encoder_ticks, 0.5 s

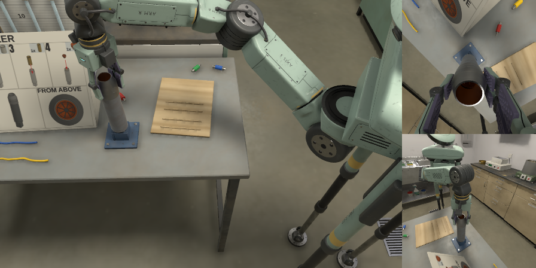R joints 20 118 -89 59 -65 105 55, 808 138 222, 0 0 -100, -20 -98 0, 53. Torso joints 593. Base. Camera 327 598 859, 24 -54 -81, -90 -43 1
2272,3395,1033,2724,1305,3241,2672,53,593,0,0,2048

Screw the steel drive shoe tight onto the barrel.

2274,3412,1003,2727,1331,3222,3405,43,593,0,0,2048
